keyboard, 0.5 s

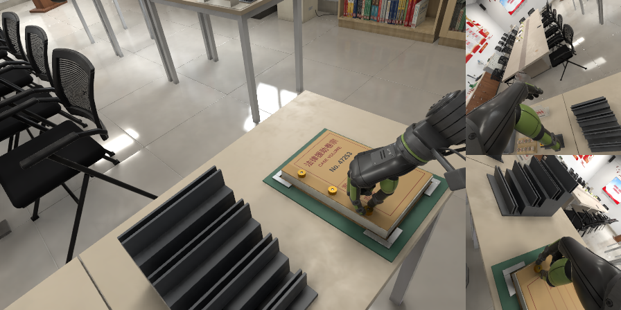R 176 520 391, -1 100 0, -98 -1 18, 0, tips 7 38 124, 25 56 125, 6 45 70, -10 41 62, -21 40 56. L -151 27 219, 0 100 0, 84 0 -54, 96, tips 15 12 123, 21 -106 124, 4 -106 125, -13 -107 122, -28 -104 102. Camera 567, -11 66 74, 99 16 0

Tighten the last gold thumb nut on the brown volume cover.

R> z4 thumb -14 -15 3 index 4 16 5
